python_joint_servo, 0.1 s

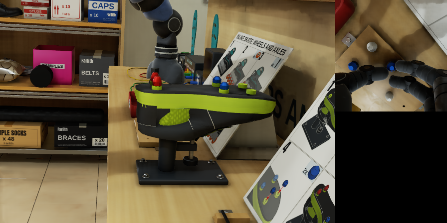R joints 146 -1 -129 109 -36 41 -112, 625 141 27, 1 -1 -100, 67 -74 2, 5, tips 0 -16 159, 15 16 161, -15 7 158. Torso joints 325. Base. Camera 473 -968 359, 14 96 -26, 99 -13 7
arm.servo_j([2.542, -0.016, -2.248, 1.905, -0.637, 0.709, -1.958])
arm.gripper.move(0.005)
arm.move_thumb(0.000, -0.016, 0.159)
arm.move_index(0.015, 0.016, 0.161)
arm.move_middle(-0.015, 0.007, 0.158)
torso.move(0.325)
base.move(0.000, 0.000, 0.000)

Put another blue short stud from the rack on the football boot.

arm.servo_j([2.545, -0.015, -2.247, 1.903, -0.638, 0.714, -1.959])
arm.gripper.move(0.000)
arm.move_thumb(0.000, -0.012, 0.157)
arm.move_index(0.015, 0.009, 0.158)
